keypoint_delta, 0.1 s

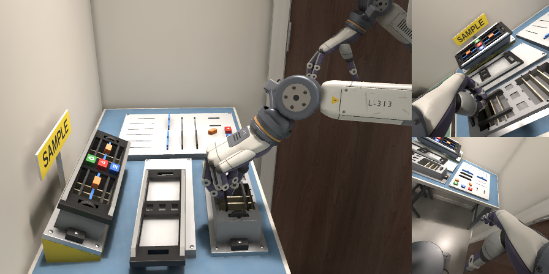R 360 332 1071, 9 98 -18, -97 13 20, 96, tips 15 -12 123, 21 106 124, 4 106 125, -13 107 122, -28 104 102. L 39 406 616, -4 100 7, 100 3 8, 0, tips 15 -39 124, 24 -53 125, 7 -54 125, -10 -43 56, -22 -42 51. Base. Camera 470, 0 44 90, 100 -1 0

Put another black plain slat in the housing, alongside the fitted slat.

R500500500 L500502499500500500500500500t502488496i498506498m500505497r500500500l501501501 B500500500
